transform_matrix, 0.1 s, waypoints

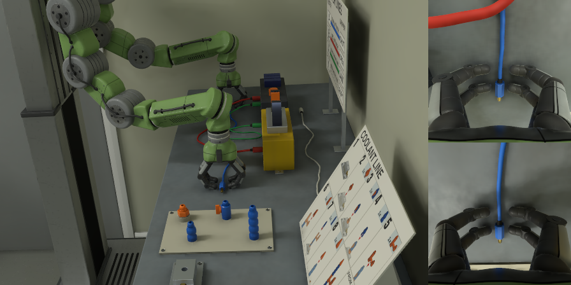R 481 -381 848, 0 0 -100, 100 0 0, 28, tips 18 -22 130, 18 22 131, -18 22 131, -18 -22 130. L 485 210 847, 0 0 -100, -100 -5 0, 28, tips 18 22 130, 18 -22 130, -18 -22 130, -18 22 130. Base. Camera 593 -1754 1649, -8 90 -43, 100 6 -8
right matrix: -0.003 1.000 0.004 0.481 1.000 0.003 0.004 -0.381 0.004 0.004 -1.000 0.848; gripper: 0.028; thumb: 0.018 -0.022 0.130; index: 0.018 0.022 0.131; middle: -0.018 0.022 0.131; ring: -0.018 -0.022 0.130
left matrix: 0.050 -0.999 0.001 0.485 -0.999 -0.050 -0.001 0.210 0.001 -0.001 -1.000 0.847; gripper: 0.028; thumb: 0.018 0.022 0.130; index: 0.018 -0.022 0.130; middle: -0.018 -0.022 0.130; ring: -0.018 0.022 0.130
base: 0.000 0.000 0.000

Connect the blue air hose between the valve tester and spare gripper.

right matrix: -0.008 1.000 0.000 0.482 1.000 0.008 -0.004 -0.381 -0.004 0.000 -1.000 0.847; gripper: 0.025; thumb: 0.018 -0.019 0.130; index: 0.018 0.019 0.131; middle: -0.018 0.019 0.131; ring: -0.018 -0.019 0.130
left matrix: 0.049 -0.999 0.004 0.485 -0.999 -0.049 -0.002 0.210 0.002 -0.004 -1.000 0.847; gripper: 0.025; thumb: 0.018 0.019 0.130; index: 0.018 -0.019 0.130; middle: -0.018 -0.019 0.130; ring: -0.018 0.019 0.130
